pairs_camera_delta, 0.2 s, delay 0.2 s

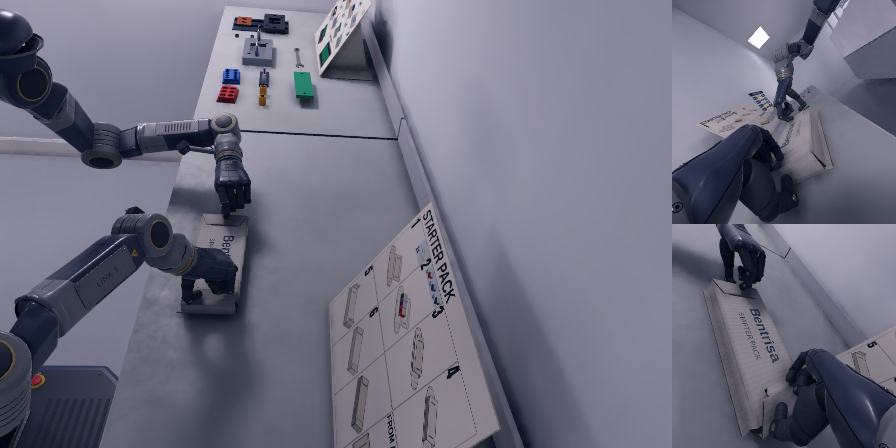R -236 132 1019, -10 78 61, 76 -34 56, 18, tips 16 24 105, 17 70 107, 6 44 73, -10 41 65, -22 40 58. L -243 -8 1208, 4 100 8, -24 -7 97, 11, tips 18 -28 106, 17 -66 108, 6 -43 74, -10 -41 66, -22 -39 60. Base. Camera 1634, 10 -78 -61

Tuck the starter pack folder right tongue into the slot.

R: position x=-1 y=-4 z=+7 rotation rx=+1.1 ry=+0.7 rz=-0.7 grip=+2 thumb thumb_x=+1 thumb_y=-1 thumb_z=+1 index index_x=+0 index_y=+1 index_z=+1 middle middle_x=+0 middle_y=+0 middle_z=+1 ring ring_x=+0 ring_y=-1 ring_z=+2 little little_x=+0 little_y=+0 little_z=+1 | L: position x=+0 y=+3 z=+1 rotation rx=+0.3 ry=+0.0 rz=+0.1 grip=-1 thumb thumb_x=+0 thumb_y=+0 thumb_z=+0 index index_x=-1 index_y=+1 index_z=+1 middle middle_x=+0 middle_y=+0 middle_z=-1 ring ring_x=+0 ring_y=+0 ring_z=-1 little little_x=+0 little_y=+0 little_z=+0 | base forward=+0 left=+0 turn_left=+0.0
